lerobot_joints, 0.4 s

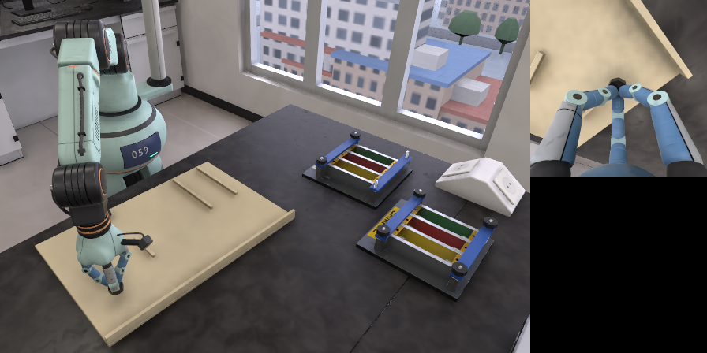R joints 34 60 57 3 59 44, 550 -374 58, 1 0 -100, 18 -98 0, 4, tips 0 -10 145, 9 4 145, -9 4 145. Torso joints 322. Base. Camera 1169 -585 733, -55 61 -58, 74 67 0
{"j1.pos": 34.1, "j2.pos": 60.2, "j3.pos": 57.2, "j4.pos": 2.9, "j5.pos": 59.2, "j6.pos": 44.4, "grip.pos": 3, "thumb_x.pos": 0.0, "thumb_y.pos": -10.3, "thumb_z.pos": 144.8, "index_x.pos": 8.8, "index_y.pos": 4.3, "index_z.pos": 145.1, "middle_x.pos": -8.7, "middle_y.pos": 4.1, "middle_z.pos": 144.8, "t1.pos": 321.5, "forward.pos": 0.0, "left.pos": 0.0, "turn_left.pos": 0.0}

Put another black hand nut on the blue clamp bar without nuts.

{"j1.pos": 34.2, "j2.pos": 58.9, "j3.pos": 57.4, "j4.pos": 3.2, "j5.pos": 60.5, "j6.pos": 44.2, "grip.pos": 0, "thumb_x.pos": 0.0, "thumb_y.pos": -4.4, "thumb_z.pos": 141.5, "index_x.pos": -2.1, "index_y.pos": -0.7, "index_z.pos": 138.9, "middle_x.pos": 1.3, "middle_y.pos": -0.9, "middle_z.pos": 138.7, "t1.pos": 321.6, "forward.pos": 0.0, "left.pos": 0.1, "turn_left.pos": 0.0}
